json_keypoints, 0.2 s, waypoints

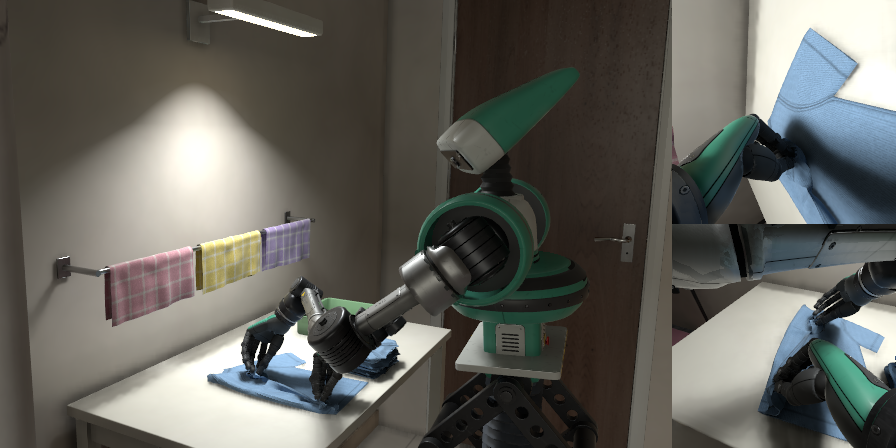R 358 123 852, 5 52 -85, 100 -9 1, 0, tips 15 39 124, 22 49 125, 5 49 126, -12 47 122, -28 49 109. L 556 54 847, 6 59 -81, -89 40 23, 0, tips 15 -38 125, 21 -50 126, 4 -49 125, -12 -47 122, -27 -49 109. Base. Camera -149 1234 1414, 39 -91 -15, -92 -40 1
{"right": {"points": [351.8, 60.8, 954.6, 348.1, 123.8, 852.0, 368.0, 122.1, 852.2], "thumb": [14.5, 39.4, 124.4], "index": [21.7, 48.9, 125.2], "middle": [5.0, 49.3, 126.3], "ring": [-12.5, 46.6, 122.0], "little": [-27.6, 48.7, 109.4]}, "left": {"points": [548.7, -16.0, 943.9, 546.7, 58.4, 849.3, 564.5, 50.5, 844.7], "thumb": [15.1, -38.4, 124.9], "index": [21.5, -50.4, 125.7], "middle": [4.4, -49.2, 124.6], "ring": [-12.4, -47.2, 121.9], "little": [-27.2, -49.3, 109.2]}, "base": [0.0, 0.0, 0.000]}

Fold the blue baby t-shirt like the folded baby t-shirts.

{"right": {"points": [351.6, 64.5, 958.8, 348.2, 128.4, 856.8, 368.1, 126.6, 856.9], "thumb": [20.6, 78.0, 102.2], "index": [18.1, 26.9, 113.6], "middle": [5.0, 36.2, 119.0], "little": [-27.5, 48.7, 109.4]}, "left": {"points": [549.8, -12.0, 952.5, 547.7, 62.4, 857.9, 565.5, 54.5, 853.4], "thumb": [21.0, -79.5, 101.7], "index": [18.2, -26.3, 113.6], "middle": [5.0, -39.6, 119.2], "little": [-27.1, -49.3, 109.2]}, "base": [0.1, 0.1, 0.000]}
